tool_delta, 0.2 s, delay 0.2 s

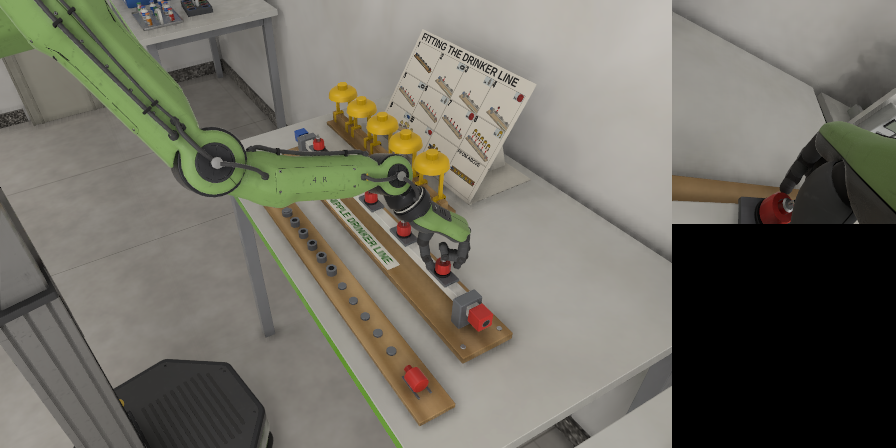R 152 684 712, -1 100 -9, 100 0 -4, 19, tips 15 23 124, 15 71 125, 6 43 74, -10 40 66. Base. Camera 786, -4 63 77, 100 7 0

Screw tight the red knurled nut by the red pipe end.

R501500501495483471499t500500500i500500500m500500500r500500500 B500500500
